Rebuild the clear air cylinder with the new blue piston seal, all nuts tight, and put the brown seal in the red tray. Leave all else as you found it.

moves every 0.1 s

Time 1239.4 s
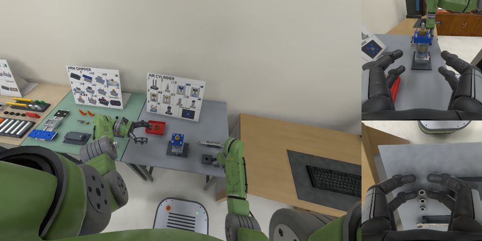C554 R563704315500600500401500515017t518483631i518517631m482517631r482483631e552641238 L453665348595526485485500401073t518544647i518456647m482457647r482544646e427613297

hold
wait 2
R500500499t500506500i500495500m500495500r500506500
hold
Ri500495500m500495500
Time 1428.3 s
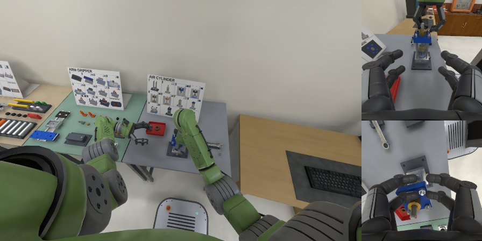C554 R506671332501600500460500408011t518487630i518514631m482513630r482487630e538629265 L453668348595526485485500401073t518544647i518456647m482457647r482544646e428616297

Ri500495500m500495500r500505500
Rt500503500i500495500m500501500r500502500
Rt500503500i500495500m500501500r500500499
Rt500503500i500495500r500500499
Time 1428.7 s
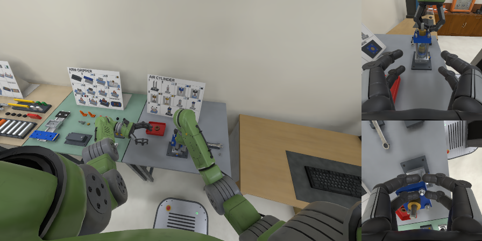C554 R506671332501600500460500409001t518491631i518508631m482513631r482488631e538629265 L453668348595526485485500401073t518544647i518456647m482457647r482544646e428616297

Rt500504500i500495500
Rt500504500
Rt500501499i500497498m500496498r500504499
Rt500501497i500495496m500494497r500505498
Rt500503497i500494496m500493497r500507498
Rt500503498
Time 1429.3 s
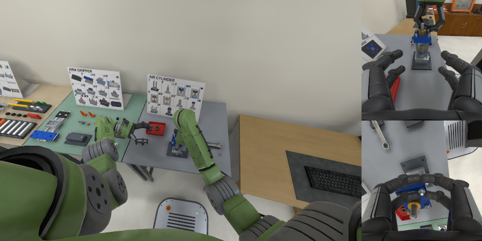C554 R506671332501600500460500409000t518493630i518505630m482512630r482488631e538629265 L453668348595526485485500401073t518544647i518456647m482457647r482544646e428616297

Ri500494497m500493497r500507497
Rt500504498m500492496r500508496
R500500497500510500500i500493496
R499501495500528500500t500505497i500492495m500491495r500509495
R497501493500543500500t500505497m500490495r500510495
